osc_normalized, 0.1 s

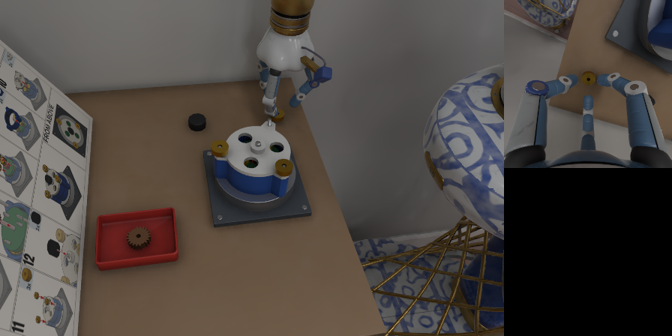R 398 -193 44, 0 0 -100, 100 -7 0, 35, tips 0 -26 146, 22 12 147, -22 13 146. Base. Camera 568 404 565, -14 -64 -75, -99 16 5

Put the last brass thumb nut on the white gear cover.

[-0.002, -0.001, -0.037, 0.000, 0.000, 0.000, 0.50, 0.000, 0.000, 0.000, 0.000, 0.000, 0.000, 0.000, 0.000, 0.000, 0.000, 0.000, 0.000]
